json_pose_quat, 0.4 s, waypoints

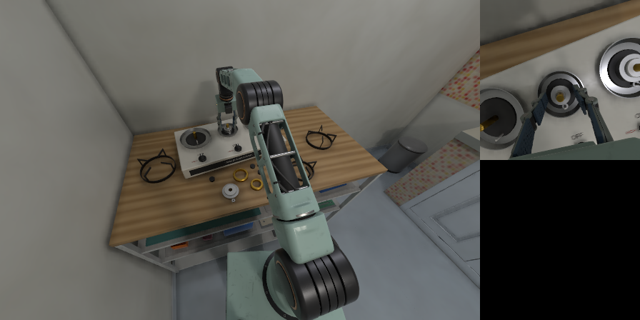R 724 177 975, 17 3 -98, 24 -97 1, 62. Camera -2 133 1513, 66 -2 -75, -3 -100 0
{"arm": {"position": [0.724, 0.177, 0.975], "rotation": [0.006, -0.989, -0.120, -0.088], "gripper": 0.062}}

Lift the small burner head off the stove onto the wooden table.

{"arm": {"position": [0.724, 0.177, 0.967], "rotation": [0.008, -0.988, -0.124, -0.088], "gripper": 0.063}}
